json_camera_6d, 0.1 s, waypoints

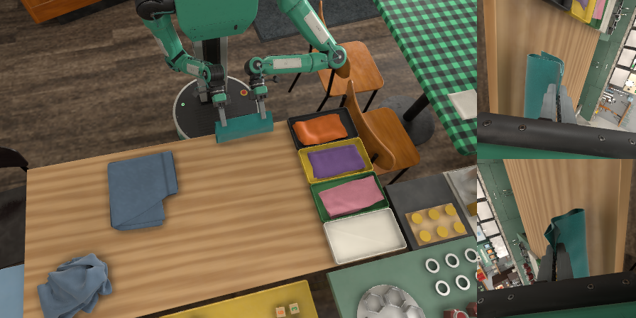R -62 -148 1361, 18 97 16, -16 -13 98, 3. L 105 -183 1383, 19 97 16, 16 13 -98, 4. Base. Camera 1293, 3 -41 -91
{"right": {"position": [-0.062, -0.148, 1.361], "rotation": [-0.970, 0.206, -0.129, -0.158, -0.131, 0.979], "gripper": 0.003}, "left": {"position": [0.105, -0.183, 1.383], "rotation": [0.969, -0.208, 0.130, 0.159, 0.131, -0.979], "gripper": 0.004}, "base": [0.000, 0.000, 0.000]}

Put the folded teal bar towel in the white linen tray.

{"right": {"position": [-0.046, -0.122, 1.295], "rotation": [-0.969, 0.210, -0.128, -0.194, -0.331, 0.923], "gripper": 0.004}, "left": {"position": [0.118, -0.157, 1.318], "rotation": [0.970, -0.208, 0.129, 0.194, 0.334, -0.922], "gripper": 0.004}, "base": [0.000, 0.000, 0.000]}
